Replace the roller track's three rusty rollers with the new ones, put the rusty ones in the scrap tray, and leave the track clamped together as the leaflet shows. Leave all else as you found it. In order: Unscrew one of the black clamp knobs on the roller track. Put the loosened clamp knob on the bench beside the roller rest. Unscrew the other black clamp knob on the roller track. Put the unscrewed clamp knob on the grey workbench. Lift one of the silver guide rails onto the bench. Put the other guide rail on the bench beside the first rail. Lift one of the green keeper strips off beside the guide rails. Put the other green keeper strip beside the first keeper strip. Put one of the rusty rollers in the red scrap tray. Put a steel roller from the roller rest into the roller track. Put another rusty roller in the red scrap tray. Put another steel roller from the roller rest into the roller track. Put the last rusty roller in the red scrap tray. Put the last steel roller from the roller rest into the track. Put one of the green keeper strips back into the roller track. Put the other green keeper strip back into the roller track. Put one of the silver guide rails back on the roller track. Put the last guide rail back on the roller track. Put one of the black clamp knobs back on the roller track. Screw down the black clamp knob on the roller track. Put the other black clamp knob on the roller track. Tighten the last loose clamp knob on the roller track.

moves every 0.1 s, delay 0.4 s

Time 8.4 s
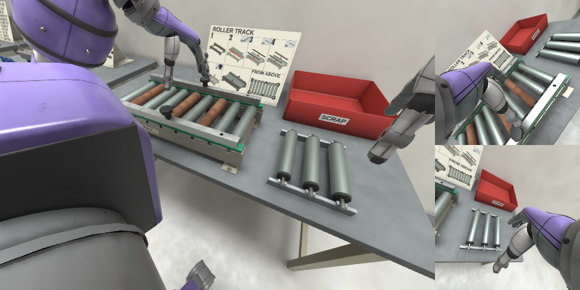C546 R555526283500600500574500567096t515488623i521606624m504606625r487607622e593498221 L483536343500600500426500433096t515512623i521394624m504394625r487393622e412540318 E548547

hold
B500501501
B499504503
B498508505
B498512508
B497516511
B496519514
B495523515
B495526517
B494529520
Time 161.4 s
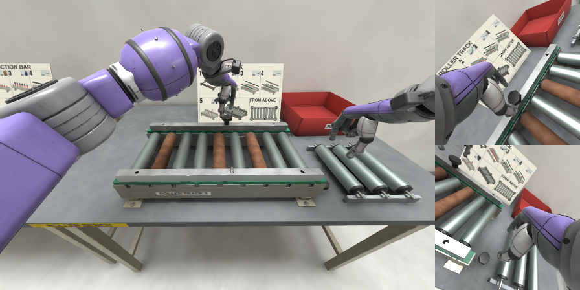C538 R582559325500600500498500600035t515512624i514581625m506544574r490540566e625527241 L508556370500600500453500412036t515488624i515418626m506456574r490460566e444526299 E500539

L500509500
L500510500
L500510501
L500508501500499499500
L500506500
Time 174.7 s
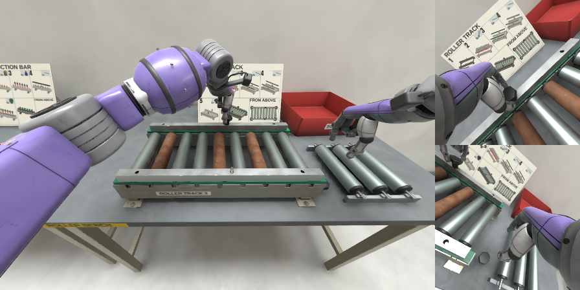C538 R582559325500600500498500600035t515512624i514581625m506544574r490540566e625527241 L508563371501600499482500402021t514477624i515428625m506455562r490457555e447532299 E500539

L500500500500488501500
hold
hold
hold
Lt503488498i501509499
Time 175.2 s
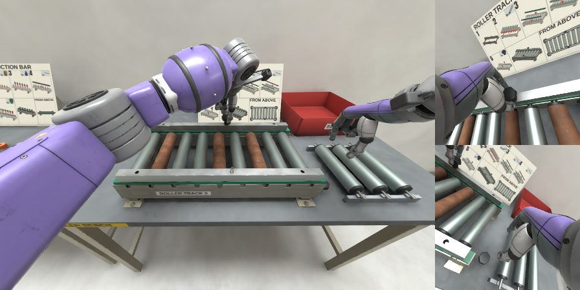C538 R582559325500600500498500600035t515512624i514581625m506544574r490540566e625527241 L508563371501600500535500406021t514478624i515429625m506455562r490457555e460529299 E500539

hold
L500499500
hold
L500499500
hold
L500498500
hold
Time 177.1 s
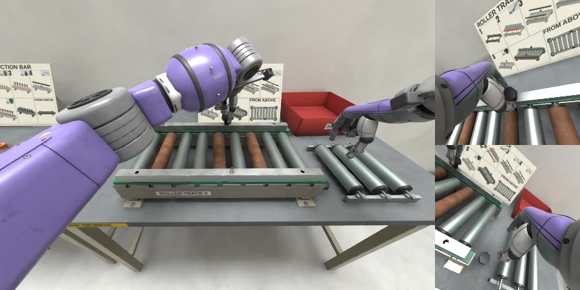C538 R582559325500600500498500600035t515512624i514581625m506544574r490540566e625527241 L508563370501600500538500407021t515478624i515429625m506455562r490457555e460529299 E500539

hold
L500500500
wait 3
Lt501495499i501505499
Lt499500500i500501500
Lt500501500i500499500
Lt500502500i500498500
Lt500502500i500498500
Lt500503500i500497500
Lt500504500i500496500m500501504r500501504
Lm500501506r500501505
Lm500499507r500501505
Lm500500506r500501506
Lm500500506r500501505
Lr500501504
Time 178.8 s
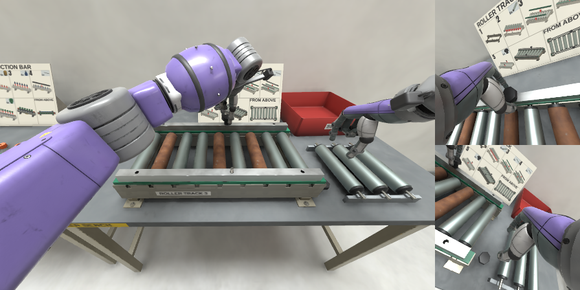C538 R582559325500600500498500600035t515512624i514581625m506544574r490540566e625527241 L508563370501600500538500407028t515483624i515423626m506456564r490458557e460529299 E500539

Lr500501502
hold
Lr500500501
hold
hold
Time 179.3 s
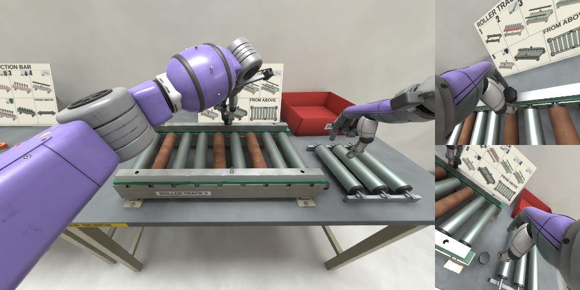C538 R582559325500600500498500600035t515512624i514581625m506544574r490540566e625527241 L508563370501600500538500407030t515484624i515422626m506456574r490460565e460529299 E500539

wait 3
L500500500500507500500
L500500500500519500500
L500500501500528500500
L500500501500530500500
L500500500500531500500
L500500500500531499500
L500500500500530499500
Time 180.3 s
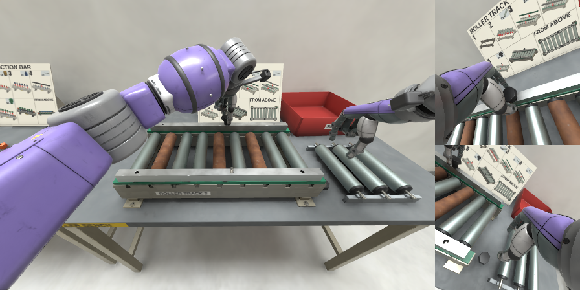C538 R582559325500600500498500600035t515512624i514581625m506544574r490540566e625527241 L508563370501600500520500402030t515484624i515422626m506456574r490460566e456530299 E500539

L500501500500530500500
L500500500500530500500
L500500500500523499500
L500500500500511499500
L500500501
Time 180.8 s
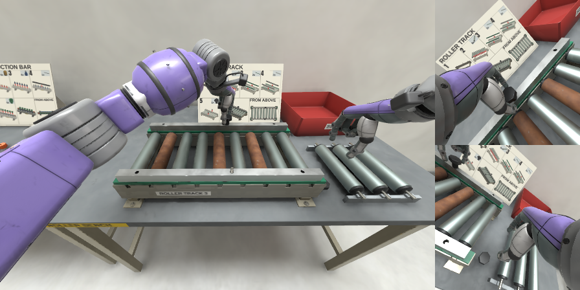C538 R582559325500600500498500600035t515512624i514581625m506544574r490540566e625527241 L509563370500600500462500408030t515484624i515422626m506456574r490460566e446534299 E500539

hold
L500500500
hold
hold
hold
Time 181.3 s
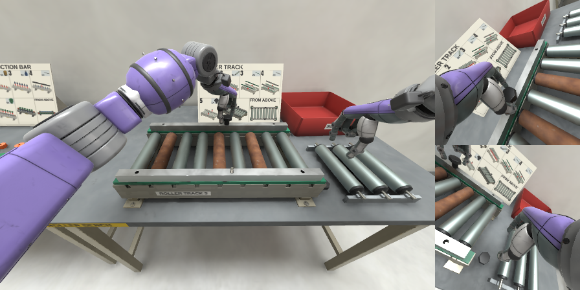C538 R582559325500600500498500600035t515512624i514581625m506544574r490540566e625527241 L509563371501600500439500421030t515484624i515422626m506456574r490460566e445535299 E500539

Lt500495500i500506500
hold
Lt500495500i500506500
Lt500496500i500506500
Lt500496500i500501500
Lt500499500i500503500
Lt501495499i501507499m500500499r500500499
Lt501491498i502512497m500500497r500500497
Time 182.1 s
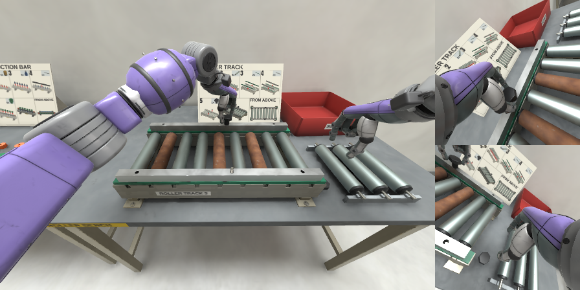C538 R582559325500600500498500600035t515512624i514581625m506544574r490540566e625527241 L509563371501600500439500421023t515479625i515427626m506456574r490460566e445535299 E500539

Lt501489498i502514497
Lm500500497r500500497
Lt501488498i501514497m500500497r500500497
Lm500500497
Lm500500497r500500497
hold
Lm500500497r500499497
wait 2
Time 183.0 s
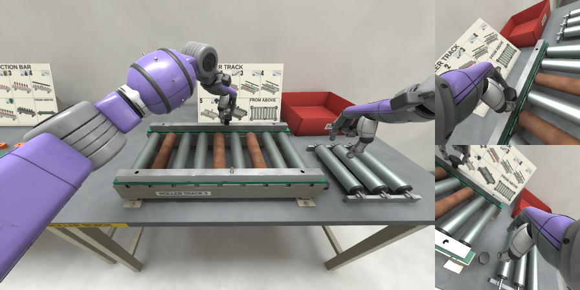C539 R580559324500600500499500600035t515512624i514581625m506544574r490540566e624527240 L508563370501600500439500421021t515478624i515429625m507456568r490460561e444535298 E500539

Lm500499497r500499498
hold
hold
hold
hold
hold
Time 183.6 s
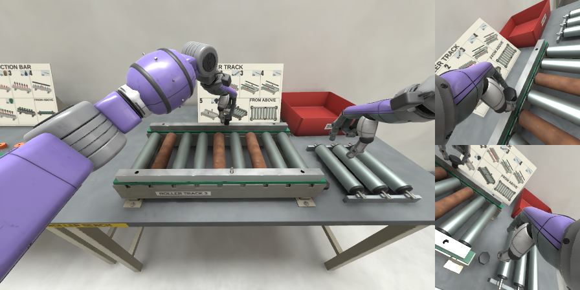C539 R580559324500600500499500600035t515512624i514581625m506544574r490540566e624527240 L508563370501600499439500421021t515478624i515429625m507455564r490458557e444535298 E500539

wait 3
L499500500500493500500
L499500500500481500500
L500500500500472500500
L500500500500470501500
L500500500500470501500
L500500501500469500500
L500500501500469500500
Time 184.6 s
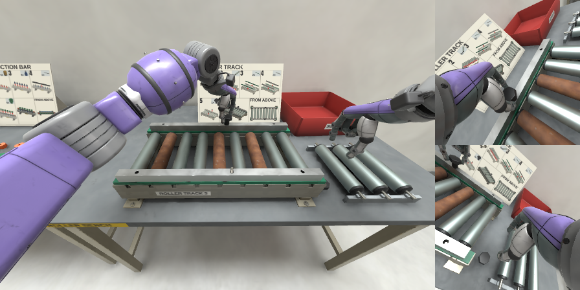C539 R580559324500600500499500600035t515512624i514581625m506544574r490540566e624527240 L508563370501600499450500414021t515478624i515429625m507455563r490458556e444535298 E500539

L500500500500470500500
L500500500500470500500
L500500500500477500500
L500500500500489501500
hold
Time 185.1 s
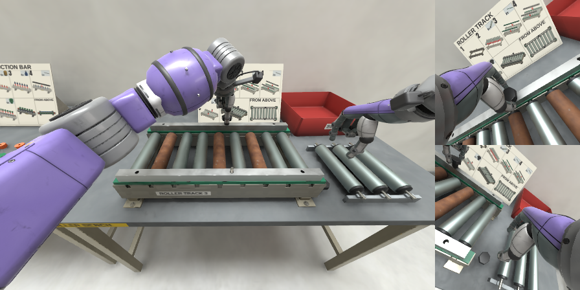C538 R582559325500600500498500600035t515512624i514581625m506544574r490540566e625527241 L509563371501600500506500400021t515479625i515430625m507455563r490458556e453533300 E500539

hold
L500500500500500500500
hold
L500499500
hold
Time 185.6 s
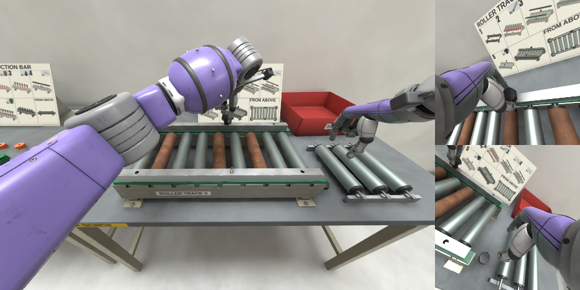C538 R582559325500600500498500600035t515512624i514581625m506544574r490540566e625527241 L508563371501600500538500408022t515479625i515430625m507455563r490458556e462531299 E500539

hold
L500498500
hold
L500500500
hold
hold
hold
Li502512497r500499500
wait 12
L500500500t501492499i501508499
Lt500499500i500501500
Lt500501500i500499500
Lt500502500i500499500
Lt500502500i500498500
Lt500502500i500498500
Lt500505500i500494500m500501503r500501503
Lt500503500i500495500m500501506r500502506
Lm500500507r500503507
Lm500500506r500502506
Lm500500506r500501504
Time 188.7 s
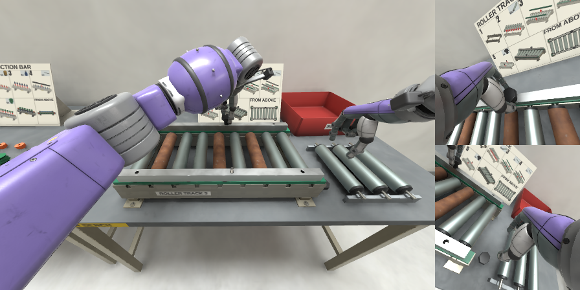C538 R582559325500600500498500600035t515512624i514581625m506544574r490540566e625527241 L509563371501600500538500408026t514482625i515427626m507455563r490457556e462531299 E500539

hold
hold
Lr500500501
hold
hold
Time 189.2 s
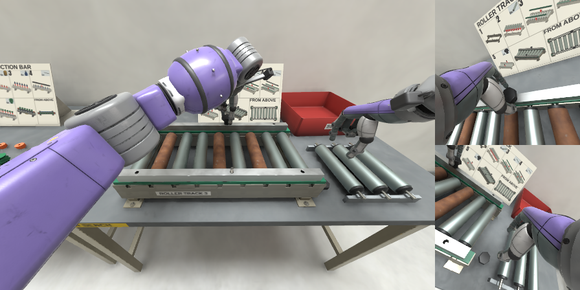C538 R582559325500600500498500600035t515512624i514581625m506544574r490540566e625527241 L509563371501600500538500408031t514485625i515422626m507456572r490460565e462531299 E500539

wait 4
L500500500500505500500
L500500500500517500500
L500500500500526500500
L499500500500530500500
L500500500500531500500
L500500500500530499500
L499500500500530499500
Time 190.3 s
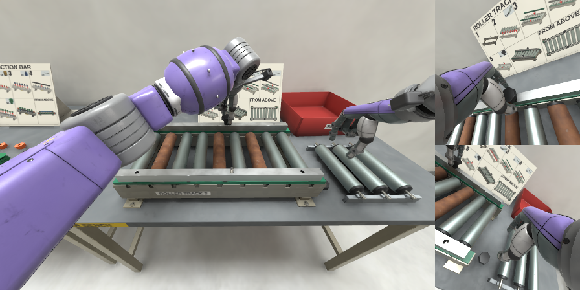C538 R582559325500600500498500600035t515512624i514581625m506544574r490540566e625527241 L509563371501600500527499404031t514485625i515422626m507456574r490460566e458532299 E500539

L499500500500530500500
L499500500500530500500
L500500500500525499500
L500500500500513499500
L500500500500504500500
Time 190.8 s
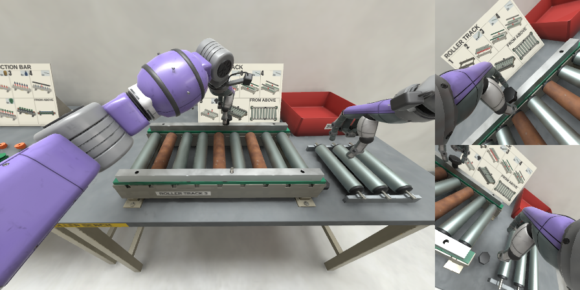C538 R582559325500600500498500600035t515512624i514581625m506544574r490540566e625527241 L509563371500600500470500405031t514485625i515422626m507456574r490460566e447536299 E500539

hold
hold
hold
hold
hold
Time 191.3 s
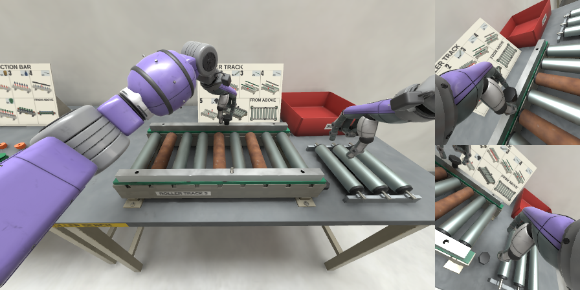C538 R582559325500600500498500600035t515512624i514581625m506544574r490540566e625527241 L508563371501600500439500421031t514485625i515422626m507456574r490460566e446537299 E500539

Lt501495500i500505500
Lt501494500i500506500
hold
Lt500495500i500506500
Lt500495500i500501500
Lt500495500
Lt500496499i501506499
Lt500492498i501511498m500500498r500499498
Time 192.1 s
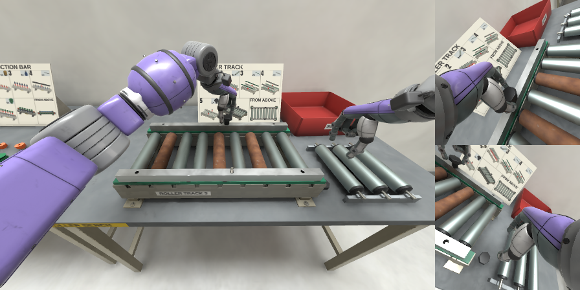C538 R582559325500600500498500600035t515512624i514581625m506544574r490540566e625527241 L508563371500600500439500421023t515480625i515427626m507456574r490460566e446537299 E500539

Lt501488497i502515497m500500497r500500497
Li501514497m500500497
Li501514497m500500497r500500497
Lm500500497r500500497
Lm500500497
Lm500500497r500500497
hold
Lt501488497m500500497r500499497
hold
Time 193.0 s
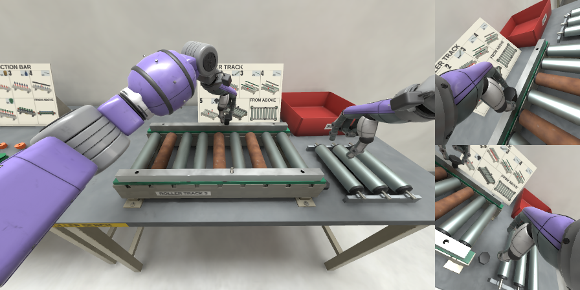C538 R582559325500600500498500600035t515512624i514581625m506544574r490540566e625527241 L508563371500600500439500421020t515477625i515428626m507456569r490460562e446537299 E500539

Lm500500497r500499498
hold
L500500500
Lm500499499r500499499
hold
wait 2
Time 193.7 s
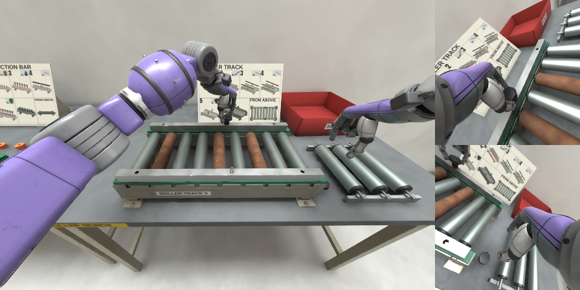C538 R582559325500600500498500600035t515512624i514581625m506544574r490540566e625527241 L508563371500600500439500421020t515477624i514428626m507456563r490458557e446537299 E500539

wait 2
L500500500500495500500
L500500499500484500500
L500500499500474500500
L500500500499470500500
L500500500499469500500
L500500500500469501500
L500500500500469501500
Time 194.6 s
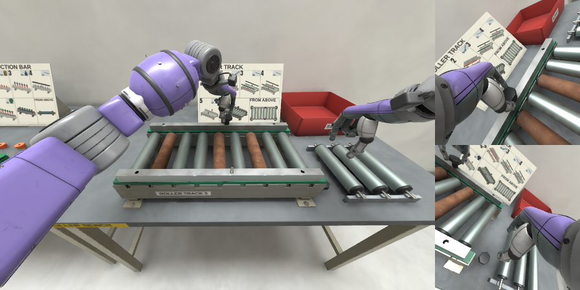C539 R580559324500600500499500600035t515512624i514581625m506544574r490540566e624527240 L507563370501600500453500412021t515477624i514428626m507455563r490458556e445537298 E500539

L500500500500470500500
L500500500500470500500
L500500500500474500500
L500500500500486501500
hold
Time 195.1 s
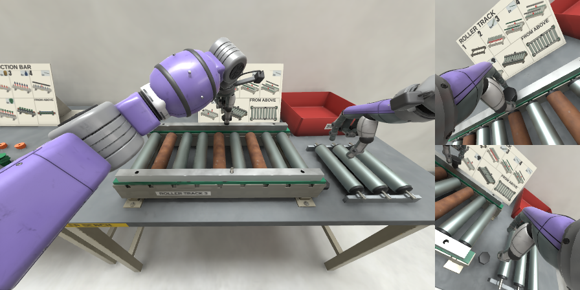C538 R582559325500600500498500600035t515512624i514581625m506544574r490540566e625527241 L508563371501600500510499400021t515478624i515429625m507455563r490458556e453535299 E500539

hold
L500500500500500500500
hold
L500499500
hold
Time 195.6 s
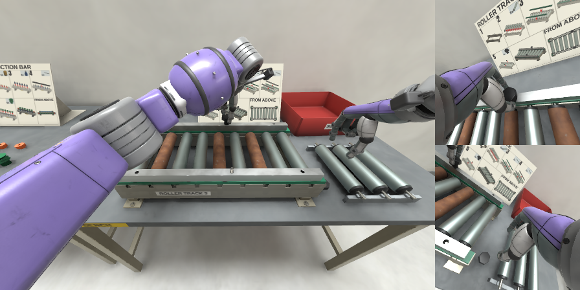C538 R582559325500600500498500600035t515512624i514581625m506544574r490540566e625527241 L508563371500600500538500408021t515478624i515429625m507455563r490458556e462533299 E500539

Le498495500
L500498500
hold
L500500500
hold
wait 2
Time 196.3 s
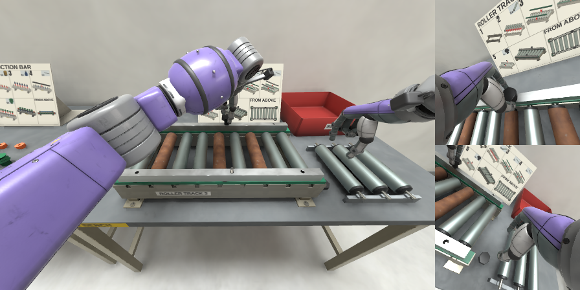C538 R582559325500600500498500600035t515512624i514581625m506544574r490540566e625527241 L509563371500600500539500408021t515478624i515429625m507455563r490458556e462532299 E500539

hold
Lt503487498i502512498r500499500
hold
hold
hold
L500500500t501487497
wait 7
Lt501491498i501508498
Lt500498500i500502500
Lt500501500i500499500
Lt500501500i500498500
Lt500502500i500498500
Lt500502500i500498500
Lt500506500i500494500m500501503r500501502
Lt500504500i500495500m500501507r500502506
Lm500502507r500503507
Lm500501507r500502507
Li500501500m500500505
Lr500500503
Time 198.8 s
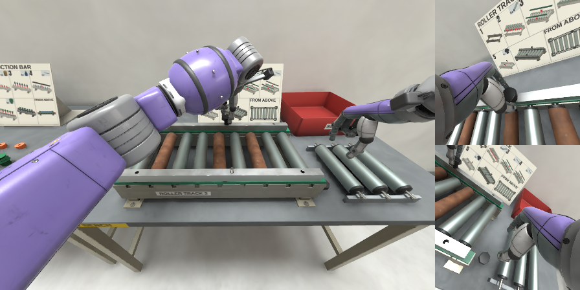C538 R582559325500600500498500600035t515512624i514581625m506544574r490540566e625527241 L508563371501600500539500408027t515482625i515425626m507455563r490457556e462532299 E500539

Lt500499500
Lm499500501
hold
hold
hold
